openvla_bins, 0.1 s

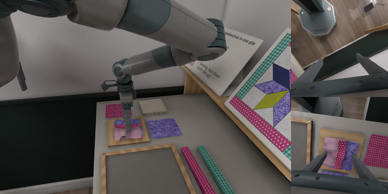R -84 118 880, 1 89 46, -19 -45 87, 95. L -608 -48 863, -1 86 51, -99 -9 13, 128. Base. Camera 598, 1 -86 -51

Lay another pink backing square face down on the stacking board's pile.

128 127 128 130 127 129 189 128 128 128 128 128 128 255 128 128 128
